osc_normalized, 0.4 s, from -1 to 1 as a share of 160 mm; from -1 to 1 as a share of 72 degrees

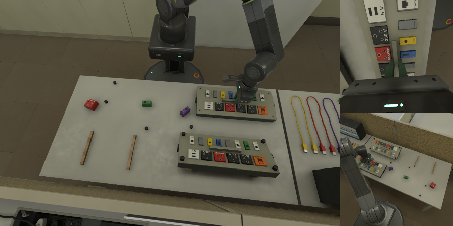R 451 332 772, 0 1 -100, -100 0 0, 11. Base. Camera 843 76 1430, -41 -6 -91, -10 99 -2

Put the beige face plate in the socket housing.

[0.000, 0.000, -0.009, 0.000, 0.000, 0.000, 0.53, 0.000, 0.000, 0.000]
